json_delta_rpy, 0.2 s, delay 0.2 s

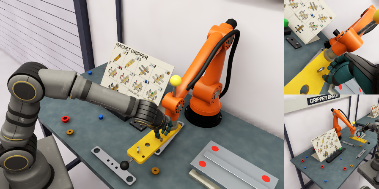R 513 -143 173, 2 1 -100, 96 27 3, 16, tips 12 25 104, 18 54 106, 3 53 105. Base. Camera 146 -597 782, 42 68 -60, 86 -52 1

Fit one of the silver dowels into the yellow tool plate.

{}
